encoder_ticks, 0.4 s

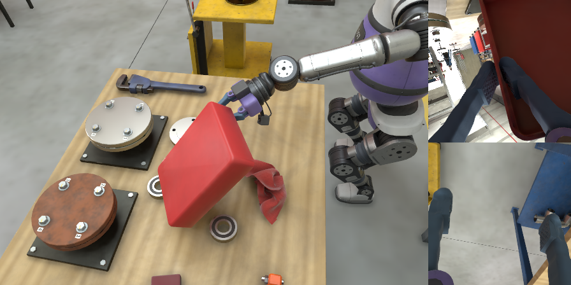R joints 119 9 -91 81 -62 98 -106, 446 6 200, 0 0 -100, 0 100 0, 100. L joints -25 123 3 72 -113 21 -116, 611 733 217, 78 51 -37, -53 85 4, 2. Torso joints 161. Camera 455 1271 809, 17 -62 -77, -98 -20 -6
3400,2151,1014,2968,1338,3162,837,100,1758,3451,2080,2865,759,2282,724,2,161

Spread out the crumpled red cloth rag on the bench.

3400,2151,1015,2968,1339,3162,837,100,1470,3559,2233,2596,1061,2236,511,0,161
